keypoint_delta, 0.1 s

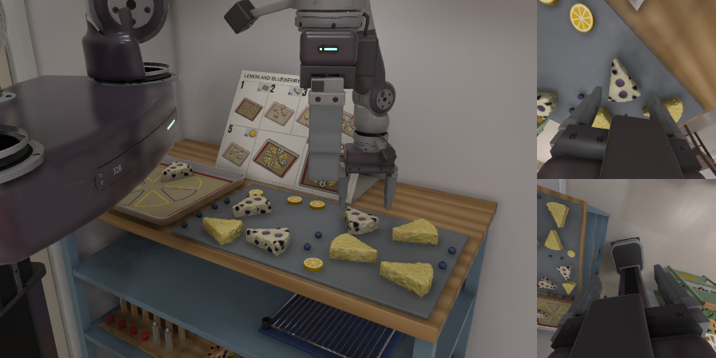R 56 156 467, 0 100 0, -11 0 -99, 94. L 198 414 894, -1 100 0, 100 1 -2, 84. Base. Camera 480, 0 37 93, 100 1 0

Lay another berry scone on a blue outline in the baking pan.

R500500500500500500500500500 L500510499 B500500500
